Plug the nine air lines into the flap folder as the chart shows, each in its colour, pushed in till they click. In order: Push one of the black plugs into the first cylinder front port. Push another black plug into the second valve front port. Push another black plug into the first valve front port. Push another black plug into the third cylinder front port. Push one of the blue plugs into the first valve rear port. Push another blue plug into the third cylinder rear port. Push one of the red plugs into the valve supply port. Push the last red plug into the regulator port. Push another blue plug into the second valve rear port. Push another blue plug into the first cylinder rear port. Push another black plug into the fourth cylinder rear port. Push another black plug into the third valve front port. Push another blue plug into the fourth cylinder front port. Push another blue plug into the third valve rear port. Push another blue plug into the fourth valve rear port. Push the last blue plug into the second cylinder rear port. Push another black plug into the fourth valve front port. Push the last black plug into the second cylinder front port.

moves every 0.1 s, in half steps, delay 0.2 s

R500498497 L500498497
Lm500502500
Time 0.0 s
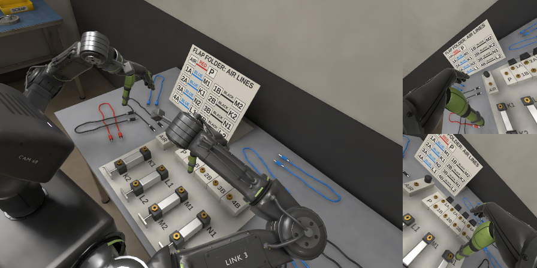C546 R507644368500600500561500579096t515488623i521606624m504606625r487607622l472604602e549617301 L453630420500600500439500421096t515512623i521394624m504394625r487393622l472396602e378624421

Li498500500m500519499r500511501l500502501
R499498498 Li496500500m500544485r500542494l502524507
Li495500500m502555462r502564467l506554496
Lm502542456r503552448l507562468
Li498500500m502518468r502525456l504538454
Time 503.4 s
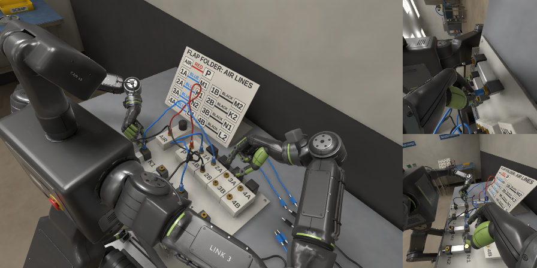C546 R526631350434571475465500594013t515527624i515567626m507543574r490540566l478539559e541619274 L451684417564560451561500580000t516462625i517444625m507455563r490457556l478459550e365638458

Lt500480492i502518492
Lt501478491i503521491
Lt501475489i503523489
Lt502473488i505525488
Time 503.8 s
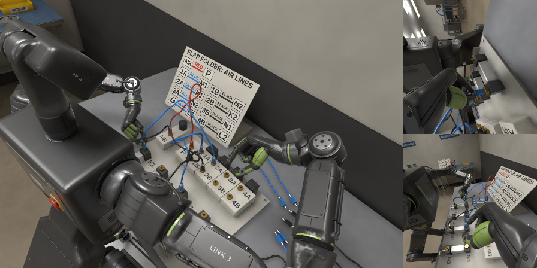C546 R526631350434571475465500594013t515527624i515567626m507543574r490540566l478539559e541619274 L451683417564559451561500580000t517462625i517444625m507455563r490457556l478459550e365638458

hold
L496502498
L496510498
Le503496500
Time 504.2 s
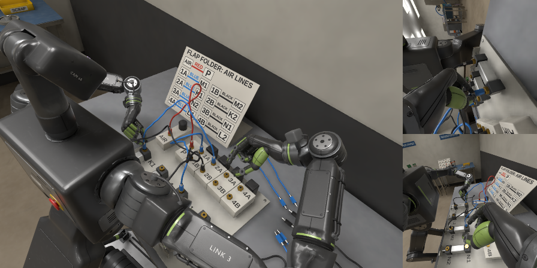C546 R526631350434571475465500594013t515527624i515567626m507543574r490540566l478539559e541619274 L451683417564559451561500580000t517462624i516445625m507455563r490457556l478459550e365638458

Lt502475489i504523489
L497506500t503473488i505525488
hold
hold
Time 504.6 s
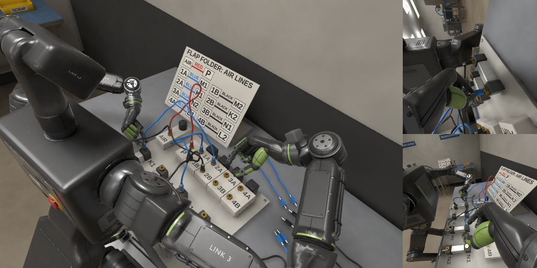C546 R526631350434571475465500594013t515527624i515567626m507543574r490540566l478539559e541619274 L451684417564559451561500580000t515462624i517444625m507455563r490457556l478459550e365637458

L496506501
hold
L497508500
L497512500
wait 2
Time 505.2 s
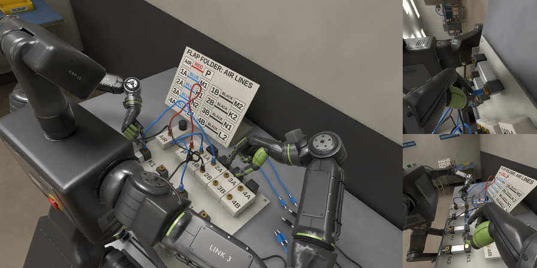C546 R526631350434571475465500594013t515527624i515567626m507543574r490540566l478539559e541619274 L451684417564559451561500580000t515461624i516444625m507455563r490457556l478459550e365637458

hold
hold
L496514501
L496518501
hold
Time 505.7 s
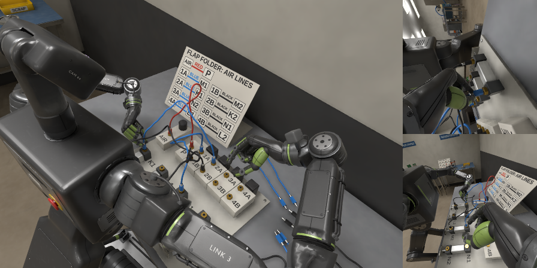C546 R526631350434571475465500594013t515527624i515567626m507543574r490540566l478539559e541619274 L451684416564559451561500580000t513461624i516444625m507455563r490457556l478459550e365637458

hold
hold
L498516501
L497518503
hold
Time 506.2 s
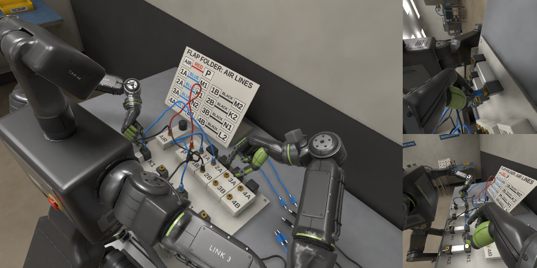C546 R526631350434571475465500594013t515527624i515567626m507543574r490540566l478539559e541619274 L451685416564559451561500580000t512461624i516444625m507455563r490457556l478459550e365638458

hold
L498516501
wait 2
L498504501
L498492501
